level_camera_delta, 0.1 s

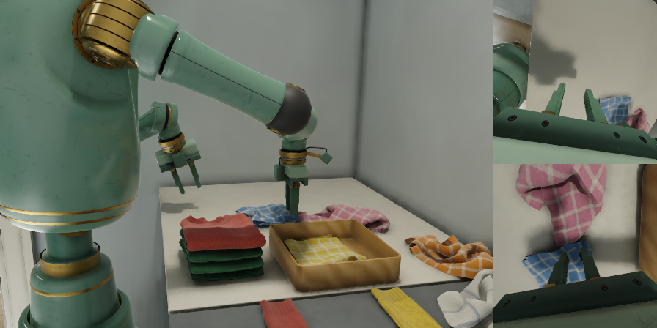R 119 380 1089, 1 100 0, 18 0 -98, 26. L -154 352 1184, 29 94 17, 93 -32 20, 36. Base. Camera 1222, 0 24 97, 100 -1 0

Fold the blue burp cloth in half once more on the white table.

R500504502500497500500 L500500500 B500500500
